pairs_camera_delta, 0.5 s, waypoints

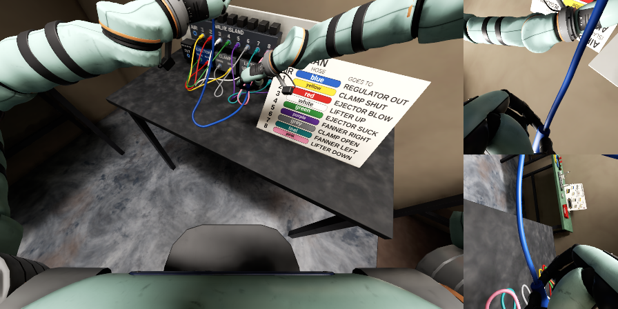R 54 -230 539, -3 8 100, -100 -7 -2, 4, tips 16 27 90, 15 48 91, 6 38 52. L -38 -329 308, 7 -90 43, -99 -1 14, 3, tips 15 -27 90, 15 -48 92, 6 -38 52. Base. Head 0 52. Camera 522, 0 -53 -85

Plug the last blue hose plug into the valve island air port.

R: position x=-1 y=-1 z=+1 rotation rx=-0.1 ry=+0.1 rz=-0.1 grip=-4 thumb thumb_x=+0 thumb_y=+7 thumb_z=-3 index index_x=+1 index_y=-6 index_z=-3 middle middle_x=+0 middle_y=+0 middle_z=+0 | L: position x=-1 y=-1 z=+1 rotation rx=-0.1 ry=+0.1 rz=+0.0 grip=-3 thumb thumb_x=+0 thumb_y=-8 thumb_z=-3 index index_x=+1 index_y=+7 index_z=-3 middle middle_x=+0 middle_y=+0 middle_z=+1 | base forward=+58 left=+108 turn_left=-4.6 | head pan=+0.1 tilt=+0.0
